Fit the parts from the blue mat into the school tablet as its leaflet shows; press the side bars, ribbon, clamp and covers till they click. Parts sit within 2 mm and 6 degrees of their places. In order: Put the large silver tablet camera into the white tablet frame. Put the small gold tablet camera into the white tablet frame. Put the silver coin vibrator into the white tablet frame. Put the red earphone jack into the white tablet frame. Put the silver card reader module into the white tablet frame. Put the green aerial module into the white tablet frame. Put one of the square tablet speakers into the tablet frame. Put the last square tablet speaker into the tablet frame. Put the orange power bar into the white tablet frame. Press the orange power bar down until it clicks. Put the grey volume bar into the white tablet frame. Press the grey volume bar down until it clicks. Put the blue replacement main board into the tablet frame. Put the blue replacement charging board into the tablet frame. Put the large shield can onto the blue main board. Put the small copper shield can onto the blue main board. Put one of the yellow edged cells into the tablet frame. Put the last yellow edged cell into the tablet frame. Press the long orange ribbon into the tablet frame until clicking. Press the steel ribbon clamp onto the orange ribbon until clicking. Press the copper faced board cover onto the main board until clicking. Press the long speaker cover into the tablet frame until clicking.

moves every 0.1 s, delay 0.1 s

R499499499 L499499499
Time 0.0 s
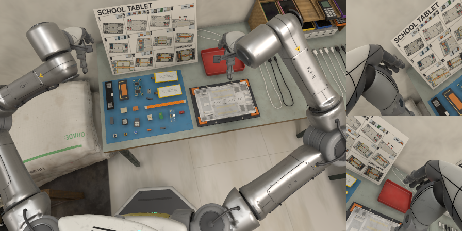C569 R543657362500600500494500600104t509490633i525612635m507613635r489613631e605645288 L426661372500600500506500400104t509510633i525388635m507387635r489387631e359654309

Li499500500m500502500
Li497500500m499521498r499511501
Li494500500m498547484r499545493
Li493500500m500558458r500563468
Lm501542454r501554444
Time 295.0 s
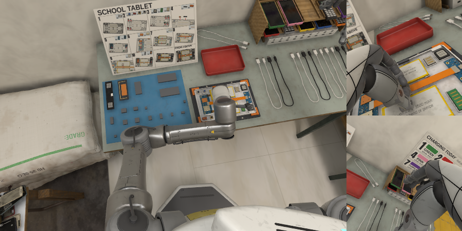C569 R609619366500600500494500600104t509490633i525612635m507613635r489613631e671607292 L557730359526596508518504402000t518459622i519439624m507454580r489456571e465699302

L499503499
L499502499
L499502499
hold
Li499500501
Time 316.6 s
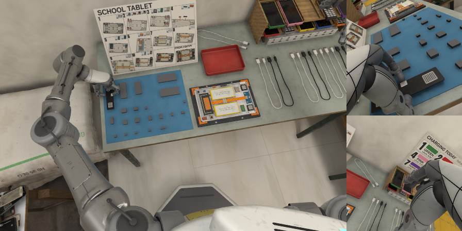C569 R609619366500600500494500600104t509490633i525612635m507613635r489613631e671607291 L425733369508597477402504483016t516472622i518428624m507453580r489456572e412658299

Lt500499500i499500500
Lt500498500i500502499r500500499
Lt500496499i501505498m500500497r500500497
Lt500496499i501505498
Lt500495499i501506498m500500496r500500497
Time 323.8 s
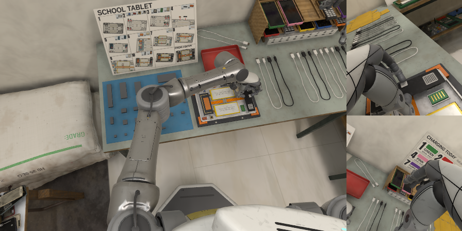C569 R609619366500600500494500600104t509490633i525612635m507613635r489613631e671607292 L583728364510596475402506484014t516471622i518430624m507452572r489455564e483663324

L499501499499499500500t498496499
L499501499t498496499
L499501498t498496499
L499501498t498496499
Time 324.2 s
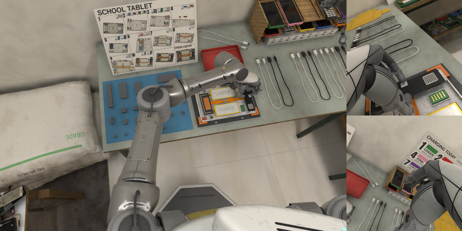C569 R609619366500600500494500600104t509490633i525612635m507613635r489613631e671607292 L583729364510596473402506482014t516471622i518430624m507452572r489455564e484663324

Lt498496499
L499501499t498496499
L499501499t498496499
L499501499t498496499
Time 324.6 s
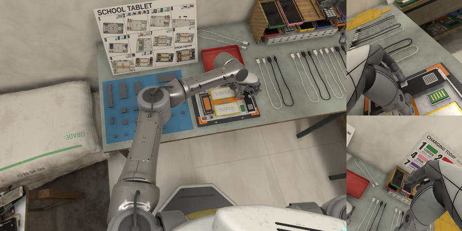C569 R609619366500600500494500600104t509490633i525612635m507613635r489613631e671607292 L583730364510596473402506482014t516471622i518430624m507452572r489455564e484664323

Lt498496499
Lt498496499i500505498
L499500499t499495499i501506498m500500499r500500499
Lt499494498i501506497m500499498r500499498
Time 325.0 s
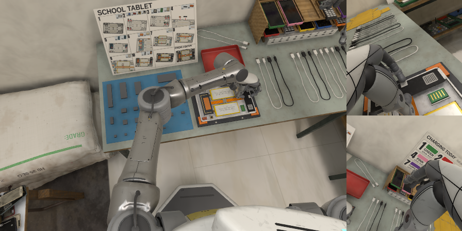C569 R609619366500600500494500600104t509490633i525612635m507613635r489613631e671607292 L583730364510596473402506482014t516471622i518430624m507452572r489455564e484664323

Lt498493498i501507497m500499497
Lt499492498i501508497r500499498
Lt498492498
Lt499496499i500504498
Lt500500499i501500500m500500501r500500501
Lt500501500i500499500
Lt500501500
Lt500502500i500498500
Li500498500
Lt499506500i499494500
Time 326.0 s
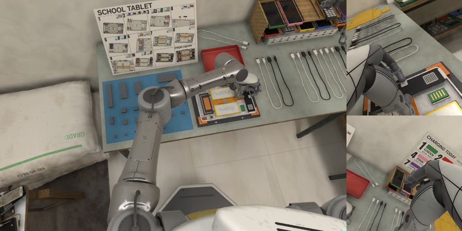C569 R609619366500600500494500600104t509490633i525612635m507613635r489613631e671607292 L583731364510596473402506482016t516473621i518428624m507451570r489454562e484664323

Li499494500
Lt499505501i499494500
Li500499500
L499498498i500501500
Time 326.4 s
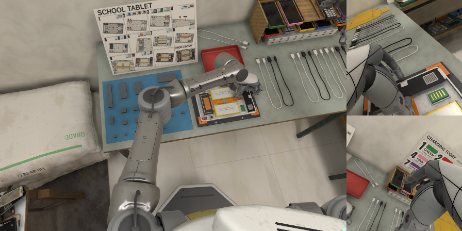C569 R609619366500600500494500600104t509490633i525612635m507613635r489613631e671607292 L583730364510596473402506482024t515477621i517422624m507451570r489454562e484664323

L499496498i500502500
L499493499
L499490500t500499500i500499500m500501503r500501502
L498489501t501498500m500501506r500502505
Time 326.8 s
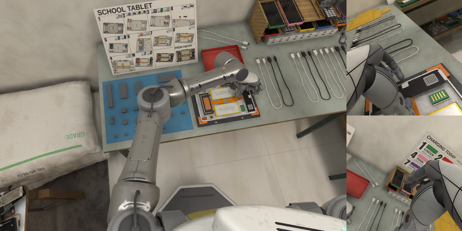C569 R609619366500600500494500600104t509490633i525612635m507613635r489613631e671607292 L583729364510596473402506482025t515479622i517424624m507451570r489454562e484664324

L496489503m500500506r500502507
L496490503t500498500m500500506
L497493501m500501505r500501504
hold
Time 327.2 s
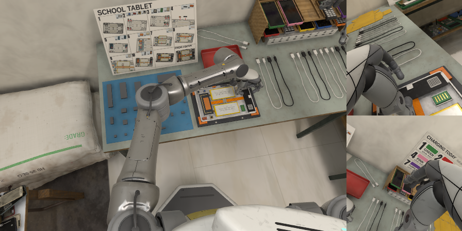C569 R609619366500600500494500600104t509490633i525612635m507613635r489613631e671607292 L582725366510596473402506482023t515476622i517422624m507452577r489456569e483662324

Lm500500502
Lr500500501
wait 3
L498490496
L495481493t500502500i500499500
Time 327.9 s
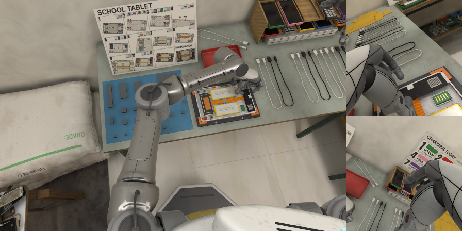C569 R609619366500600500494500600104t509490633i525612635m507613635r489613631e671607292 L582724365510596473402506482022t515476622i517422624m507453580r489456571e483661324

L489473486t499505500i499495500e479484505
L484469477t498509503i499492503
L480468470t498510507i499490507
L478470468t497514510i500490509
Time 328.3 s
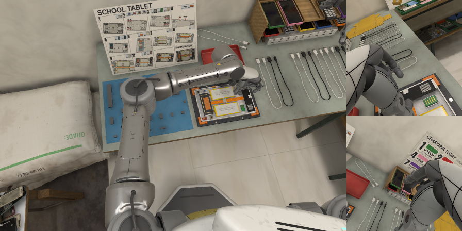C569 R609619366500600500494500600104t509490633i525612635m507613635r489613631e671607292 L577712359510596474402506482032t514482624i516416626m507453580r489456571e472655326

L480477471t498508507i500496506
L484483475t499507504i500496504
L488488482t500501501
L492493488i500498501
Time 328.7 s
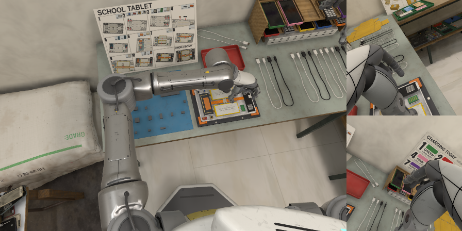C569 R609619366500600500494500600104t509490633i525612635m507613635r489613631e671607292 L569703347511596474402506482047t511493633i516407634m507453580r489456571e458649326

L496497493t500498500
L498498497
hold
hold
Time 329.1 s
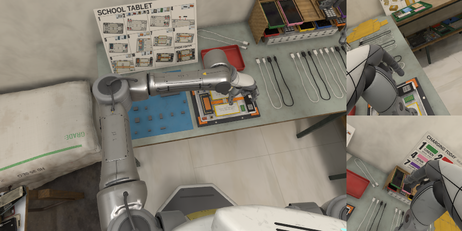C569 R609619366500600500494500600104t509490633i525612635m507613635r489613631e671607292 L567702345510596474402506482046t512492633i516406635m507453580r489456571e455648325

hold
hold
hold
hold
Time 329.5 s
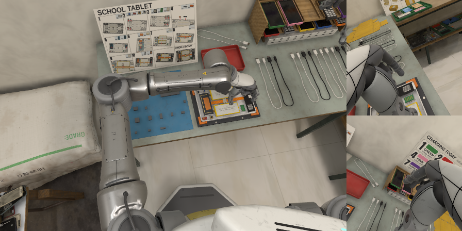C569 R609619366500600500494500600104t509490633i525612635m507613635r489613631e671607292 L567702345510596473402506482046t512492633i516406635m507453580r489456571e455648325

hold
hold
hold
hold
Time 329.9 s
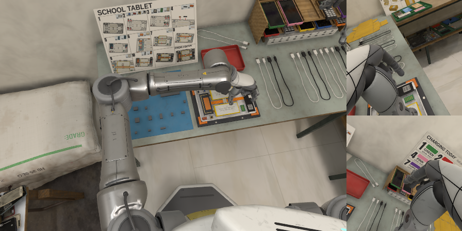C569 R609619366500600500494500600104t509490633i525612635m507613635r489613631e671607292 L567702345510596473402506482046t512492633i516406635m507453580r489456571e455648325

done
